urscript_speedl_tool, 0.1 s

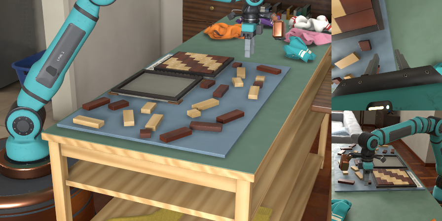R 317 559 1950, 0 100 0, 39 0 92, 45. Camera 612, 0 38 93, 100 1 0

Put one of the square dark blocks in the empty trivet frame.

speedl(in_tool([0.074, -0.162, 0.012, 0.00, 0.00, 0.26]), a=5)
rq_move(150)
